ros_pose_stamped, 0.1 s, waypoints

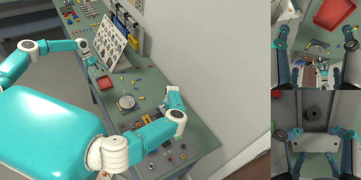R 554 -369 24, -1 1 -100, 98 19 0, 69, tips 0 -43 122, 41 0 123, 0 40 123, -38 0 123. L 568 137 168, -8 -44 -90, 81 49 -32, 126, tips 0 73 123, 73 0 123, 0 -73 123, -73 0 123. Base. Camera -145 -409 1057, 59 22 -77, 39 -92 3
right_pose: {position: {x: 0.5538, y: -0.3692, z: 0.0244}, orientation: {x: -0.637, y: -0.770, z: -0.001, w: 0.004}}
right_gripper: {position: 0.0688}
right_thumb: {thumb_x: 0.0000, thumb_y: -0.0426, thumb_z: 0.1225}
right_index: {index_x: 0.0407, index_y: 0.0000, index_z: 0.1227}
right_middle: {middle_x: 0.0000, middle_y: 0.0395, middle_z: 0.1226}
right_ring: {ring_x: -0.0377, ring_y: 0.0000, ring_z: 0.1225}
left_pose: {position: {x: 0.5678, y: 0.1367, z: 0.1677}, orientation: {x: 0.454, y: 0.862, z: -0.218, w: 0.066}}
left_gripper: {position: 0.1261}
left_thumb: {thumb_x: 0.0000, thumb_y: 0.0727, thumb_z: 0.1231}
left_index: {index_x: 0.0728, index_y: 0.0000, index_z: 0.1231}
left_middle: {middle_x: 0.0000, middle_y: -0.0728, middle_z: 0.1231}
left_ring: {ring_x: -0.0728, ring_y: 0.0000, ring_z: 0.1231}
base: {forward: 0.0000, left: 0.0000, turn_left: 0.000}

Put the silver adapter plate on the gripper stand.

right_pose: {position: {x: 0.5494, y: -0.3106, z: 0.0596}, orientation: {x: -0.636, y: -0.772, z: 0.001, w: 0.001}}
right_gripper: {position: 0.0544}
right_thumb: {thumb_x: 0.0000, thumb_y: -0.0337, thumb_z: 0.1211}
right_index: {index_x: 0.0291, index_y: 0.0000, index_z: 0.1207}
right_middle: {middle_x: 0.0000, middle_y: 0.0288, middle_z: 0.1207}
right_ring: {ring_x: -0.0283, ring_y: 0.0000, ring_z: 0.1207}
left_pose: {position: {x: 0.5671, y: 0.1364, z: 0.1676}, orientation: {x: 0.456, y: 0.861, z: -0.216, w: 0.065}}
base: {forward: -0.0008, left: -0.0001, turn_left: 0.001}
